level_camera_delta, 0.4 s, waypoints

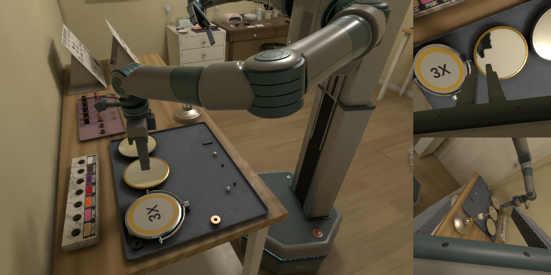R -10 307 1260, 20 34 -92, -57 -72 -39, 128. L -178 507 577, 0 100 1, -18 -1 98, 17. Base. Camera 614, 0 58 81, 100 0 0

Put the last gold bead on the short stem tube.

R500500500 L451539352499479500500
